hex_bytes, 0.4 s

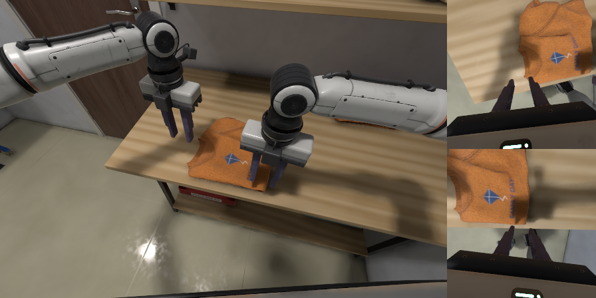R 102 426 244, 0 100 0, 93 0 -36, 40. L -118 396 369, 0 100 1, 93 1 -36, 40. Base. Head -3 52. Camera 1295, 0 78 62, 100 0 0

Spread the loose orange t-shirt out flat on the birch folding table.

800800800800800800B0B8037F9807800800800B02C2B8228BE800800
